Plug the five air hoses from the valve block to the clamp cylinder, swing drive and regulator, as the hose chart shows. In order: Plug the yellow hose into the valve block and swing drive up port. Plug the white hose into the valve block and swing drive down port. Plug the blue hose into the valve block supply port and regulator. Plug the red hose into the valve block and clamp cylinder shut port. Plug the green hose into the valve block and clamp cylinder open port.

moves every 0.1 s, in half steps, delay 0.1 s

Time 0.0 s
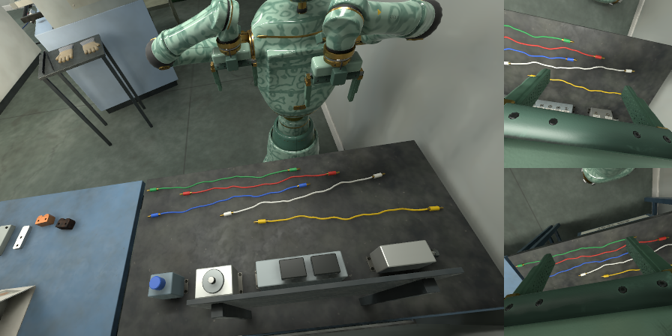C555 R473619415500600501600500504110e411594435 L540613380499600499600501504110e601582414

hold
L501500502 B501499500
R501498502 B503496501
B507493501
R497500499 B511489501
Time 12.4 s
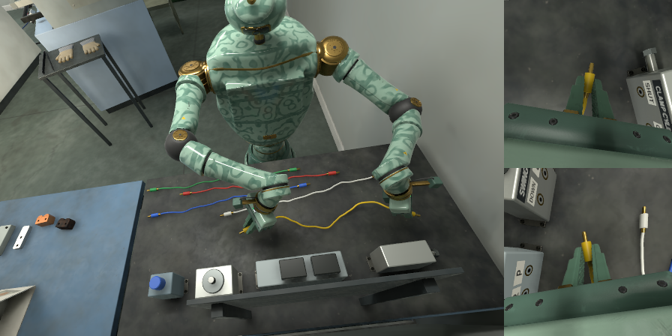C555 R471682312454585476453500588013e434618355 L599682319547586479461499408013e609644394

R459498480500462500500 L391498479499536503500
R461498480497462499500 L392498481498536501500
R461500480498460501500 L392500481498536501500
R462498481500462500500 L392500481501536502500
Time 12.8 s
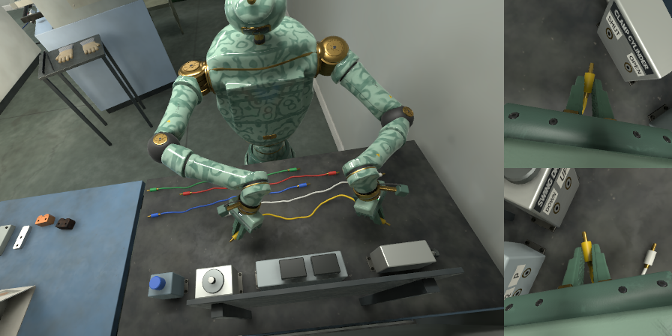C555 R462682308463585463430500571013e420621356 L575681315540585466437498422013e602647388

R462498481500462500500 L392500481501536502500
R460500482500462500500 L390500481499536503500
R460498482498460501500 L390498481498536501500
R463498483498460501500 L390498481498536501500
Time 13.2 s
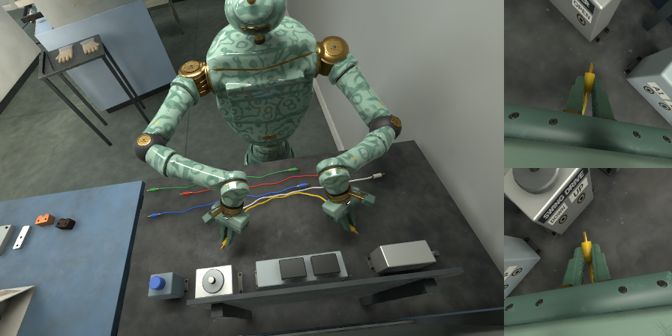C555 R453682303477585453410500544013e402625362 L548682310527586456417498445013e588649379

R463498483500462500500 L391498483499536503500
R463500483500462500500 L393500483499536503500
R463500483499460498500 L392500481499536503500
R466510482499462498500 L398508480499534503500
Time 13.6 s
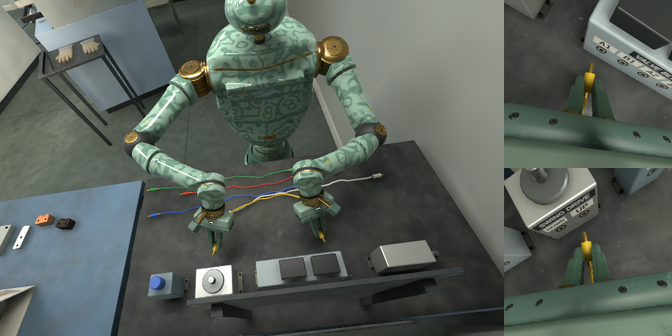C555 R445682299491585449401500517013e391627368 L525682306514586451405498469013e575649374

R471524478500462500500 L409522475497534503500
R480528478498468501500 L433530476496530502500
R487526484498478501500 L460528482498520501500
R492518491500488500500 L480518489499512503500
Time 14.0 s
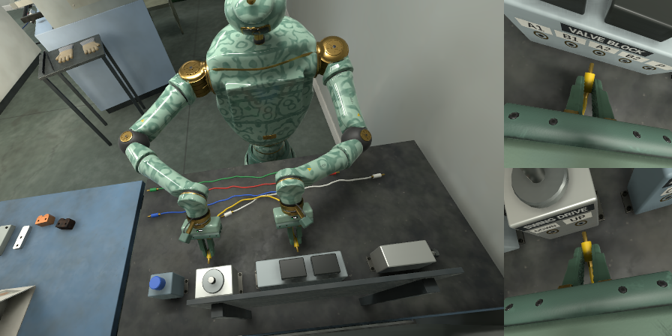C555 R440687295503585448400500495013e386629372 L510687301504585448401497488013e567650372

L494508496
hold
R501500502
R501500502
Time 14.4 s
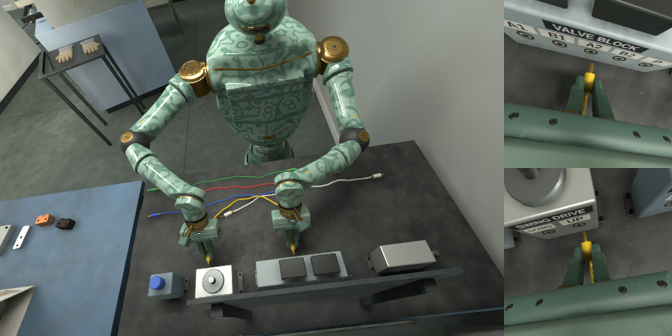C555 R439689294505585448400500491013e386631372 L508688300501585448400496492013e565651373

hold
hold
R503498501
hold
hold
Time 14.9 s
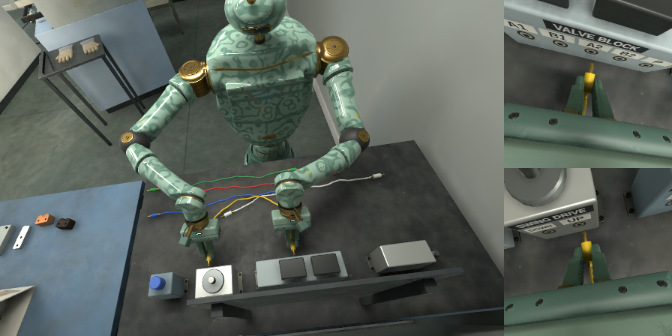C555 R440689294505586448400500492013e386631372 L508688300501585448400496492013e565651373

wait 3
R504502500 L505496496
R508504499 L508494492
R507504497 L508494492
R504500494 L504496494
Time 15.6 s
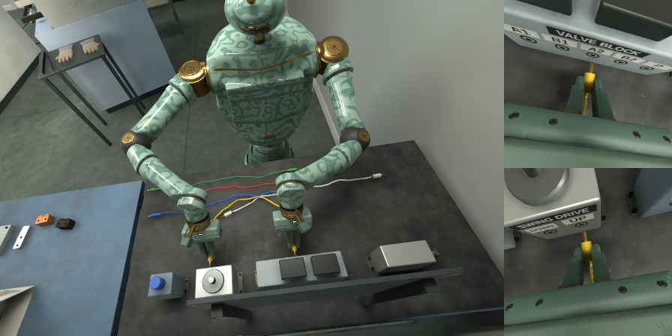C555 R441690294504586448400500492013e387631371 L510688299501585448400496492013e566650372

R503498492 L501498491
R502498488 L500498489
R501498491 L501498491
R501498491 L501498491
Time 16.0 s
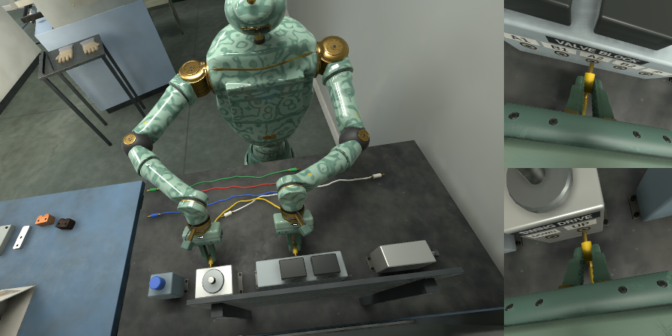C555 R441690292505586448400500492013e388631371 L510688297501585448400496492013e565650372

R501498493 L501500491
R501498491 L501500491
R501498487498500501500 L501498487
R502500480 L502500480497500499500
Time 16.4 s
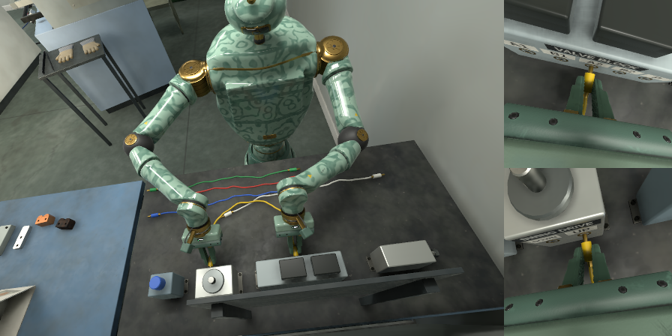C555 R441690290504586448400500492013e390632369 L510688295501586448400496492013e563649371

R502500475496500500500 L502500475496500500500
R502500475493500499500 L502500475494500501500
R502500473 L502500473
R502500473 L502500473
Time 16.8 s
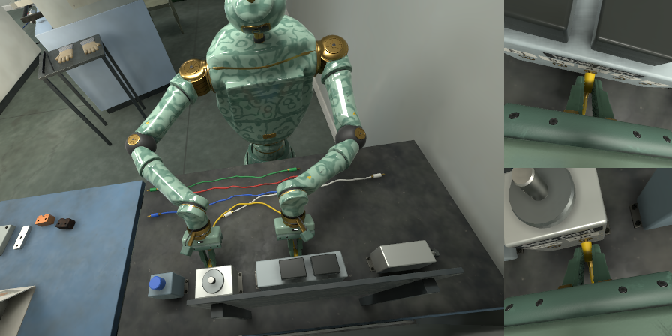C555 R441690288504585447400500492013e392632369 L510688292501585447400496491013e562648371

hold
R502500484
R501500491497500499500e497492499 L502500488
R500500500 L501498497497500499500
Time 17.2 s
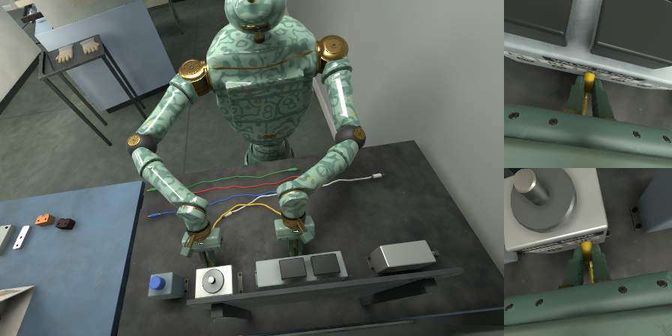C555 R441690287504585447400500492013e392631368 L510688292501585447400496491013e561648371

R500500504500500500500 L499498503
R499500509 L501498506500500500500
L501498506
hold
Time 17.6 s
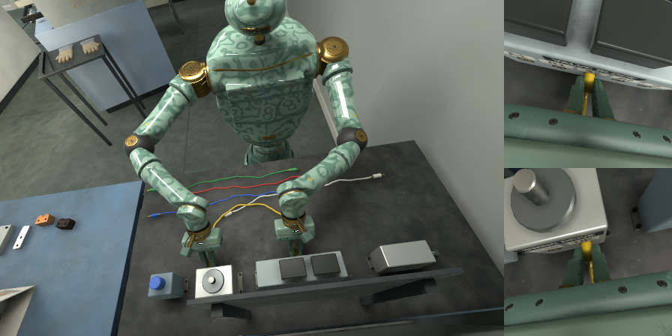C555 R441690287504585447400500492013e391631368 L510688292501585447400496491013e562648371

hold
R500496504500500500500 L500496504500500500500 B500500500
hold
hold
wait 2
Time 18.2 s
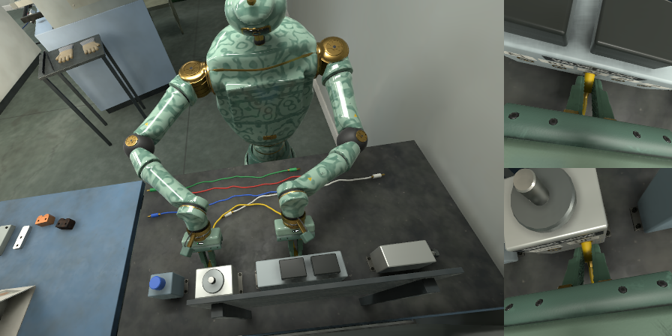C555 R441690287505585447400500492013e391631369 L510688292501585447400496491013e562648371

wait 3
R499498503500500500513 L499498503500500500513
hold
hold
R501498502
R501496502 L502498504
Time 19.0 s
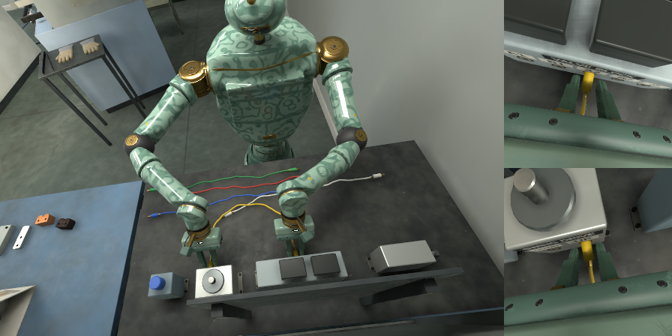C555 R441690287505585447400500492026e391631369 L510688292501585447400496491026e562648371

R499492509 L501492508
R499486518503500501500 L502484514
R499478522503504501500 L508478523500496500500
R502474525500510500500 L517474530502490499500
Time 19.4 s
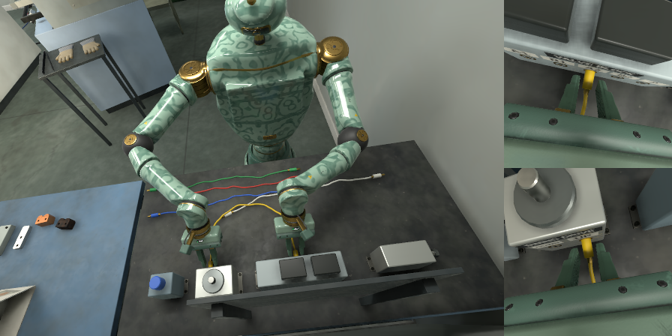C555 R441688289504585447400500492026e390630369 L510686294501585447400496491026e563648371

R506476530500516500500 L529476538502482499500
R507480532500522500500 L543480545500474500500
R510488533500528500500 L553488549500466500500
R514492533502530499500 L560494549502462499500
